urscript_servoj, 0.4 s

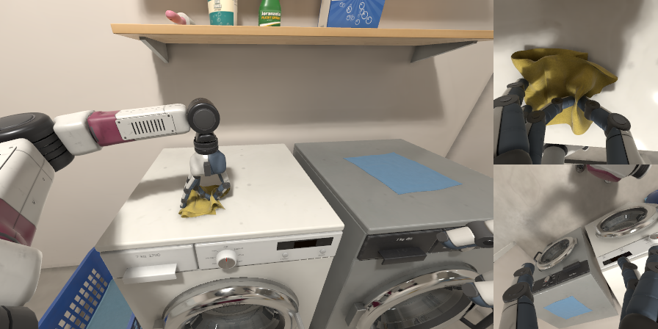R joints 160 39 87 114 121 92 146, 519 -120 1051, 16 6 -98, -35 94 0, 126, tips 0 -76 145, 23 103 129, 0 74 147, -23 103 129. L joints 146 74 70 110 -81 -94 172, 563 409 870, 0 0 -100, 73 -68 0, 1, tips 0 11 143, 23 -78 145, 0 -8 144, -23 -78 145. Torso joints 59. Camera 289 57 1211, 68 55 -48, 63 -78 0
servoj([2.7979, 0.6808, 1.5231, 1.9983, 2.1048, 1.6055, 2.5558]) # right
rq_move(0) # right
set_thumb([0.000, -0.076, 0.145]) # right
set_index([0.023, 0.103, 0.129]) # right
set_middle([0.000, 0.074, 0.147]) # right
set_ring([-0.023, 0.103, 0.129]) # right
servoj([2.5527, 1.2966, 1.2275, 1.9197, -1.4173, -1.6350, 2.9962]) # left
rq_move(252) # left
set_thumb([0.000, 0.011, 0.143]) # left
set_index([0.023, -0.078, 0.145]) # left
set_middle([0.000, -0.008, 0.144]) # left
set_ring([-0.023, -0.078, 0.145]) # left
set_torso([0.059])

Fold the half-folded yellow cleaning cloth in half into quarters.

servoj([2.7970, 0.6816, 1.5228, 1.9984, 2.1044, 1.6051, 2.5550]) # right
servoj([2.7011, 1.1334, 1.0062, 1.8419, -1.3297, -1.5146, 3.0191]) # left
rq_move(255) # left
set_thumb([0.000, 0.005, 0.141]) # left
set_middle([0.000, 0.000, 0.141]) # left
